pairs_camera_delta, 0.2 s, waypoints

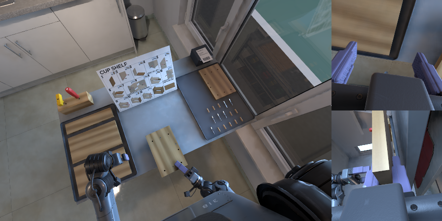R 65 303 811, -77 -60 20, 0 32 95, 20. L -243 257 709, 0 33 94, 92 -38 13, 94. Base. Camera 900, 0 -33 -94

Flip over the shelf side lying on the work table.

R: position x=+0 y=+1 z=+3 rotation rx=+0.6 ry=-0.5 rz=+0.1 grip=-20 | L: position x=+37 y=-7 z=+11 rotation rx=+0.0 ry=+0.1 rz=+0.0 | base forward=+0 left=+0 turn_left=+0.0
